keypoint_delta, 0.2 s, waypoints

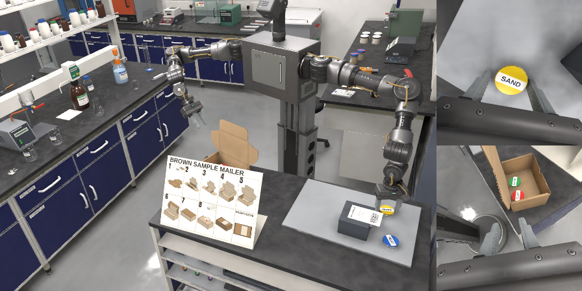R -171 917 1647, 48 71 -52, -73 0 -68, 36. L 597 1082 1106, 0 100 0, -100 0 4, 68. Base. Camera 1995, -5 54 84, 100 9 0

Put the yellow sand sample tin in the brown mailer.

R500500500 L500499500504500500495500500
